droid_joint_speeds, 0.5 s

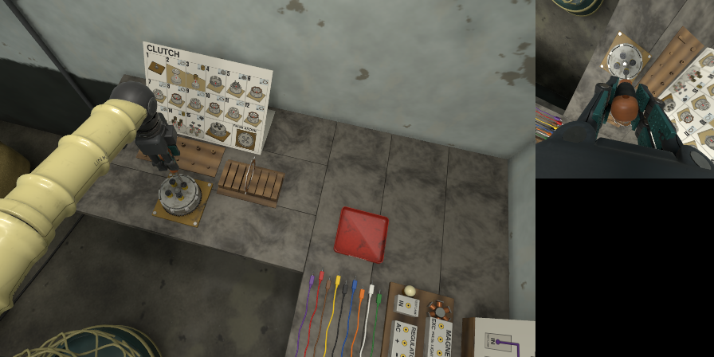R joints 150 4 11 84 -12 -68 76, 808 -175 277, 0 -3 -100, 90 44 -1, 31. Torso joints 480. Base. Camera 543 -581 1071, 37 17 -91, 41 -91 0

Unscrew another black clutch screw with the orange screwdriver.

[-0.01, -0.13, -0.16, 0.00, 0.21, 0.02, 0.65, 1.00, -0.001, 0.000, 0.000, 0.000]
